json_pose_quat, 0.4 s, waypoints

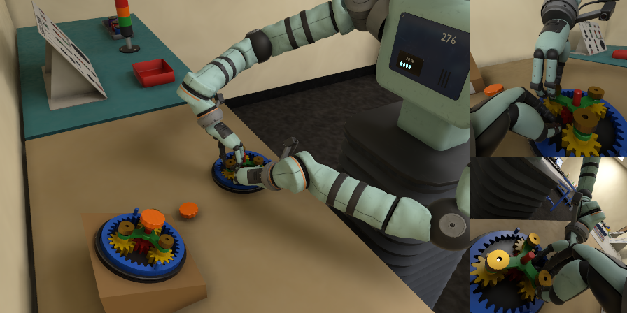R 454 -179 53, -1 -1 -100, -37 93 -1, 19, tips 10 22 104, 18 54 105, 4 54 104. L 426 -148 17, -24 -64 -73, -93 36 -1, 0, tips 14 -31 104, 13 -49 105, 5 -37 62. Base. Camera 765 489 620, -35 -72 -60, -90 44 0
{"right": {"position": [0.454, -0.179, 0.053], "rotation": [0.005, 0.188, -0.982, 0.004], "gripper": 0.019, "thumb": [0.010, 0.022, 0.104], "index": [0.018, 0.054, 0.105], "middle": [0.004, 0.054, 0.104]}, "left": {"position": [0.426, -0.148, 0.017], "rotation": [0.304, 0.524, -0.767, 0.212], "gripper": 0.000, "thumb": [0.014, -0.031, 0.104], "index": [0.013, -0.049, 0.105], "middle": [0.005, -0.037, 0.062]}, "base": [0.000, 0.000, 0.000]}

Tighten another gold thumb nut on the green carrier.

{"right": {"position": [0.455, -0.179, 0.054], "rotation": [0.003, -0.224, -0.975, 0.002], "gripper": 0.004, "thumb": [0.014, 0.036, 0.101], "index": [0.017, 0.043, 0.102], "middle": [0.004, 0.052, 0.104]}, "left": {"position": [0.426, -0.148, 0.006], "rotation": [0.304, 0.528, -0.766, 0.206], "gripper": 0.002, "thumb": [0.004, -0.028, 0.104], "index": [0.012, -0.050, 0.106], "middle": [0.006, -0.037, 0.063]}}
